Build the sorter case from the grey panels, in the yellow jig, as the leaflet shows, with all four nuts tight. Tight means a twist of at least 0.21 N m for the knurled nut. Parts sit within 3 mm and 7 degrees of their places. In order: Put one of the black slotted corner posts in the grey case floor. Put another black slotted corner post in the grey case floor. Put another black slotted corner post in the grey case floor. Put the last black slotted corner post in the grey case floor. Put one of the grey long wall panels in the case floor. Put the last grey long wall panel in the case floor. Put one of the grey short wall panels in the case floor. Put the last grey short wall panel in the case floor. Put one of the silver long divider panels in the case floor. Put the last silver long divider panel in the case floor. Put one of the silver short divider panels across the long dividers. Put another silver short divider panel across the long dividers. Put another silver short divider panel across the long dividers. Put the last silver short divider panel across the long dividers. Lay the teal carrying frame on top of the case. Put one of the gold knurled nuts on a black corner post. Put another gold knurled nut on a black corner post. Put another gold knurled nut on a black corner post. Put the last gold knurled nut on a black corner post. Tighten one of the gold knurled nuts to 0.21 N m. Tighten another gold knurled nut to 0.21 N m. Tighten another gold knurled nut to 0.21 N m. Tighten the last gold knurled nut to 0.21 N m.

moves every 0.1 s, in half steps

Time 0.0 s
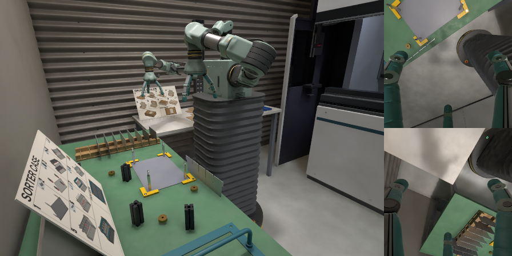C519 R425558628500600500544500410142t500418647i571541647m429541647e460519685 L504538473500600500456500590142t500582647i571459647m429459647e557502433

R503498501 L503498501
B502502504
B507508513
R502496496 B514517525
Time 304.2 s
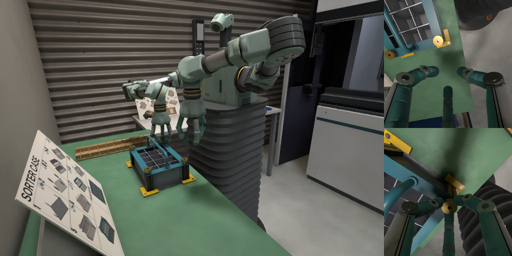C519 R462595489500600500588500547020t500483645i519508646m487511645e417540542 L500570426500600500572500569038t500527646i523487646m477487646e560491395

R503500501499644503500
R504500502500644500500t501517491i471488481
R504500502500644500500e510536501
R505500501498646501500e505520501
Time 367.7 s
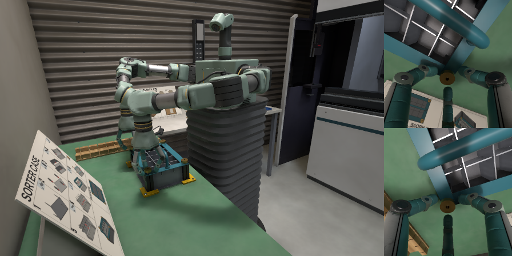C519 R429595473500600500463500407043t500471646i525515646m475515647e418509537 L458594419500600500600500499043t500530646i525486647m475485646e526523401

Rt500510500i492495500m509495500 L502500503t500491500i491505500m508505500
Rt500502500i498499500m503498499 Lt500498500i497501499m502502500
Rt500508498i490494497m510494496 Lt500493498i490505496m510506497
Rt500505500i496498500m505497500 Lt500496500i495502500m504502500
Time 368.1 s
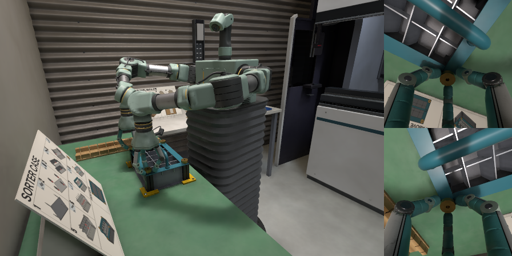C519 R429595473500600500463500407027t500478646i519511645m482510645e418509537 L458595419500600500600500499028t500523645i518489645m482490645e526523401

R502496503t500504500i497498501m502498501 Lt500497501i498501501
Rt500498500i502501501m497501501 Lt500498501i504498501m497498501
Rt500505497i493495496m506496496 Li498501500m502501500
Rt500511494i485491491m515492491 Lt500492497i489507495m511506495
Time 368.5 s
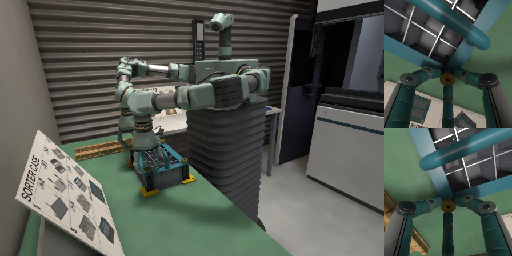C519 R429594473500600500463500407024t500480645i518511646m484509645e418509537 L458595419500600500600500499026t500521646i518489646m482490646e526523401

Rt500510496i486492493m513493493 Lt500486493i480512490m519511490
L501498502t500484492i479512488m521512488
Ri488492494m510494495
Li479511488m519510489
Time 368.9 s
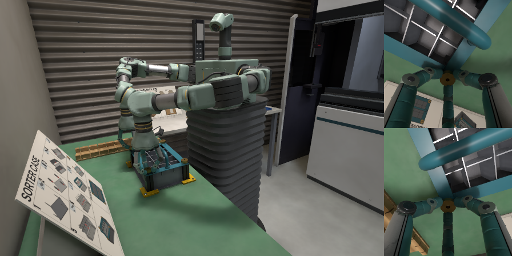C519 R429595473500600500463500407022t500481645i517511645m485509645e418509537 L458595419500600500600500499021t500519646i517491646m484492645e526523401

hold
R501496502500524500500 L502496503500524500500
R502496503500566500500e497522499 L501496502500566500500
R502498503500606500500 L501496502500606500500
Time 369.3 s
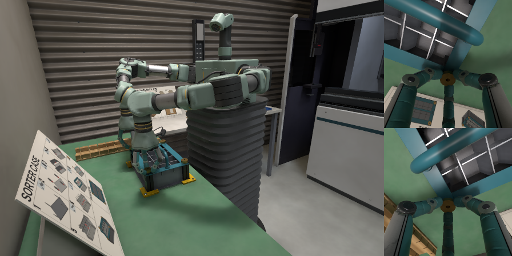C519 R429595473500600500446500416022t500481645i517510645m485509645e418510537 L458595419500600500598500480021t500519645i516490646m484493645e525522401

R505498504500630500500 L499496503500628500500t500491496i486509493m514505494
R505496504500638500500 L499498503500638500500
R505496504500640500500t500511495i485492492m512491493 L500498504500640500500t500490496i486510492m516504493
R504498502500642500500t500512495i483491491m514490492 L500498504500642500500t500488494i484511490m518506491
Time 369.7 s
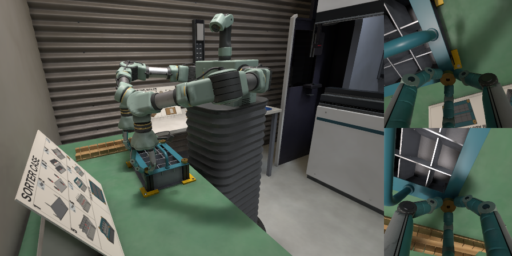C519 R430595473500600500403500477022t500481645i517510645m485510645e417514539 L458595420500600501557500418021t500519646i516491646m484493646e525519402

R505498501500642500500t500513493i481490489m516488490 L500498504500642500500t500486493i481512488m519507489
R505496501500642500500 L502498503500644500500t500485493i480512488m520507489
R505496501500642500500 L502498503500644500500
R505496501500642500500t500513494 L503498505500642500500
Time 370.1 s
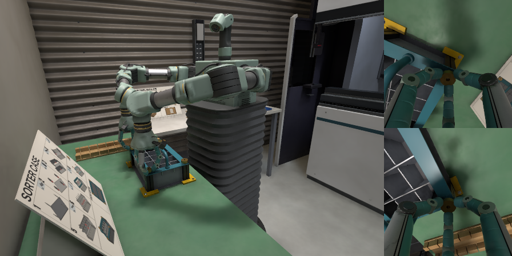C519 R430595472501600500415500553021t500482645i516511645m485509645e417517539 L458595420501600500480501402021t500519646i516491646m485493645e524517403

R505496501500642500500 L503498505500642500500
R504496500500642500500 L503498505501642502500
R504498500500642500500 L503498505501642502500
R504498500500642500500 L505498504500642500500
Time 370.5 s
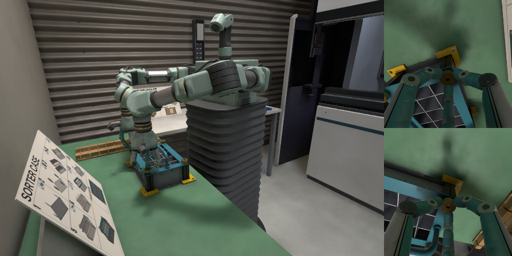C519 R430595472501600500479500598021t500482645i517510645m486509645e416521540 L458595420500600500416500445021t500519646i517491646m485493645e523514403

R504498500501642502500 L505498504500642500500
R504498500501642502500 L505498504500644500500
R504498500501642502500 L504498502500644500500i480513488
R503498498500642500500 L505498501500644500500
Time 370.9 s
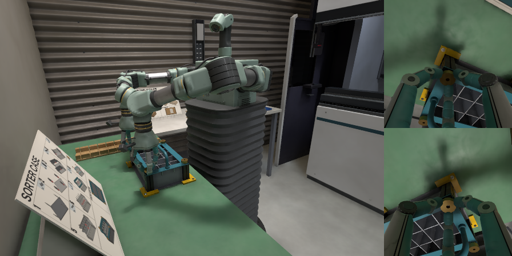C519 R429595471500600500555500583021t500481645i517510645m486509644e416526541 L458595420500600499402500522021t500519646i517491646m485492645e523512404

R503498498500642500500i482489490m514488491 L505498501500642500500
R502498499500642500500 L505498501500642500500
R502498499500642500500 L504498502500642500500
R500498500500642500500 L503498501500642500500
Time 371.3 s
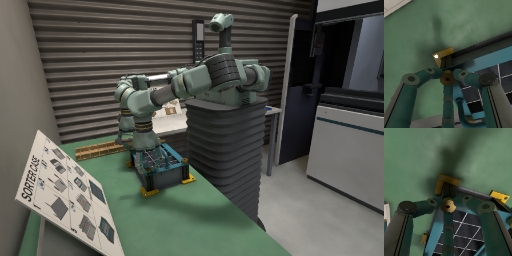C519 R429595471500600500598500519021t500481645i517510645m486509644e416531541 L458595420500600499448501585021t500518646i517491646m485492645e523510404

R500498500500642500500 L503498501500642500500
R501498502500642500500e507546496 L503498501500642500500
R501498502500642500500 L503498501500642500500
R501498502500642500500 L503498501500642500500i479513487m519507490
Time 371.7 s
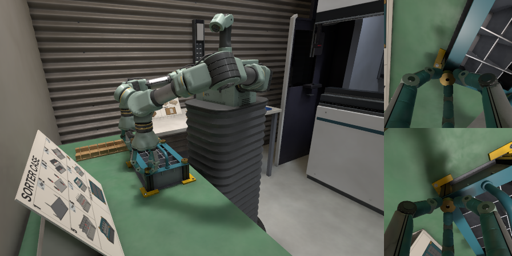C519 R429595472500600500582500443021t500481645i516510645m485509645e417537541 L458595419499600499524501597021t500518646i517491646m485492645e523509405

R501496502500642500500 L503498501500642500500
R502498503500642500500 L503498501499644498500
R502498503500642500500 L501498502499644498500
R502498503500618500500 L501498502500620500500
